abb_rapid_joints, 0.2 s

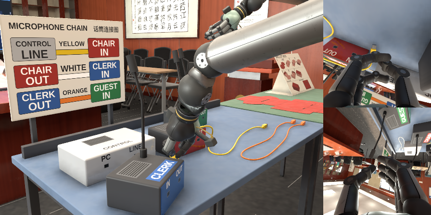R joints 115 47 -101 105 -45 -5 9, 692 -109 1157, 66 45 -60, -69 68 -25, 4, tips 0 -12 145, 23 10 147, 0 10 147, -23 10 147. L joints 85 69 -106 83 -39 17 6, 618 411 836, 39 -40 -83, 29 91 -30, 23, tips 0 10 144, 23 17 123, 0 -31 147, -23 20 112. Torso joints 705. Base. Camera 304 1112 1135, 44 -87 -22, -89 -45 0
T_ROB_R: MoveAbsJ [114.7,47.2,-100.6,104.7,-45.0,-5.3,8.7], vmax, fine, tool0;
T_ROB_R: g_MoveTo 4.3;
T_ROB_R: Set_thumb [0.0,-12.2,144.8];
T_ROB_R: Set_index [23.0,9.8,146.8];
T_ROB_R: Set_middle [0.0,9.9,146.8];
T_ROB_R: Set_ring [-23.0,9.9,146.8];
T_ROB_L: MoveAbsJ [84.8,68.8,-105.8,83.0,-38.9,17.3,6.2], vmax, fine, tool0;
T_ROB_L: g_MoveTo 23.1;
T_ROB_L: Set_thumb [0.0,9.5,144.4];
T_ROB_L: Set_index [23.0,16.9,123.0];
T_ROB_L: Set_middle [0.0,-31.3,146.8];
T_ROB_L: Set_ring [-23.0,19.9,111.6];
Set_torso [704.9];
Set_base [0.0,0.0,0.0];

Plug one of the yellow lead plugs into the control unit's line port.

T_ROB_R: MoveAbsJ [114.6,47.2,-100.6,104.7,-45.0,-5.3,8.7], vmax, fine, tool0;
T_ROB_R: Set_thumb [0.0,-12.1,144.9];
T_ROB_R: Set_index [23.0,10.2,146.9];
T_ROB_R: Set_middle [0.0,10.2,146.9];
T_ROB_R: Set_ring [-23.0,10.2,146.9];
T_ROB_L: MoveAbsJ [82.8,66.7,-106.0,77.8,-36.8,24.8,2.5], vmax, fine, tool0;
T_ROB_L: g_MoveTo 23.4;
T_ROB_L: Set_thumb [0.0,9.9,144.5];
T_ROB_L: Set_index [23.0,18.9,118.0];
T_ROB_L: Set_middle [0.0,-31.4,146.7];
T_ROB_L: Set_ring [-23.0,19.8,112.2];
